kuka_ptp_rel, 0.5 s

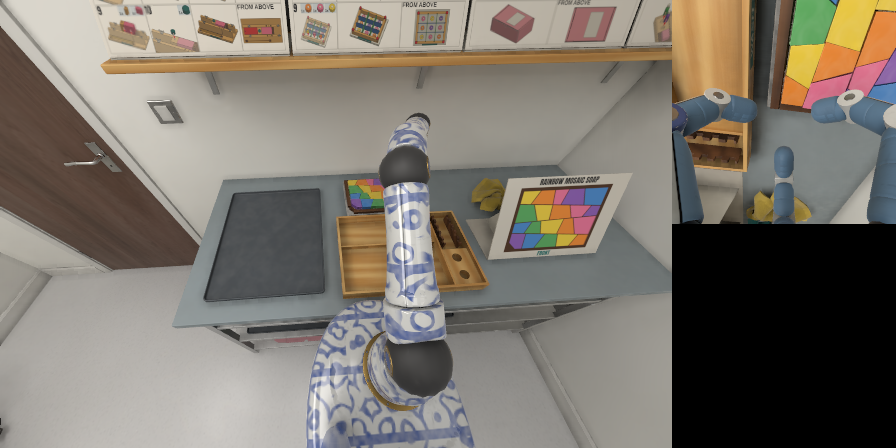R joints -2 54 -32 61 25 71 -5, 638 -146 138, -1 -3 -100, 93 -36 1, 48, tips 0 -32 133, 28 17 133, -28 16 133. Torso joints 588. Base. Camera 14 146 744, 61 -4 -79, -6 -100 0

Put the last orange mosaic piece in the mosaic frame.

PTP_REL {A1 -3.14, A2 -6.23, A3 -0.27, A4 6.73, A5 -0.62, A6 -0.66, A7 0.45}
GRIP(48.8)
